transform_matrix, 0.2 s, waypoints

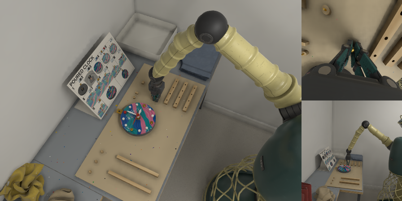R 686 -434 29, -1 0 -100, -95 30 1, 8. Base. Camera 616 369 1336, 7 -51 -86, -99 -11 -1
matrix: -0.302 -0.953 -0.006 0.686 -0.953 0.302 -0.002 -0.434 0.004 0.005 -1.000 0.029; gripper: 0.008
base: 0.000 0.000 0.000

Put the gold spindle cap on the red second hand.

matrix: -0.302 -0.953 -0.005 0.685 -0.953 0.302 -0.003 -0.434 0.004 0.004 -1.000 0.034; gripper: 0.000
